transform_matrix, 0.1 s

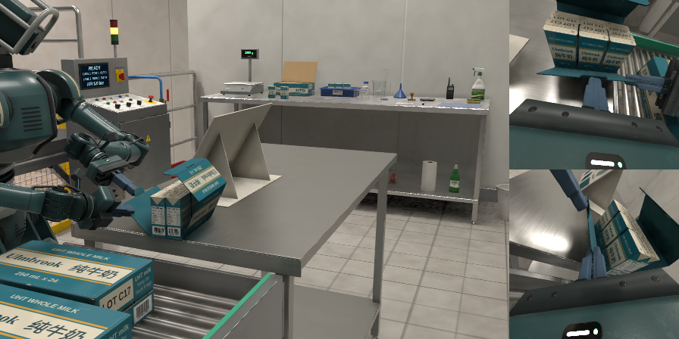R 451 -211 61, 45 84 -31, 70 -12 71, 1. L 430 -112 87, 82 -26 -50, -30 -95 0, 0. Base. Camera 945 -1456 471, -13 96 -23, 99 14 0
right matrix: -0.553 0.699 0.453 0.451 0.537 -0.116 0.835 -0.211 0.637 0.705 -0.311 0.061; gripper: 0.001
left matrix: 0.480 -0.299 0.825 0.430 -0.150 -0.954 -0.259 -0.112 0.865 0.001 -0.503 0.087; gripper: 0.000
base: 0.000 0.000 0.000

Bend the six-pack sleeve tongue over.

right matrix: -0.552 0.701 0.452 0.450 0.538 -0.115 0.835 -0.212 0.637 0.704 -0.314 0.060; gripper: 0.000
left matrix: 0.479 -0.299 0.825 0.434 -0.150 -0.954 -0.259 -0.113 0.865 0.000 -0.501 0.093; gripper: 0.001
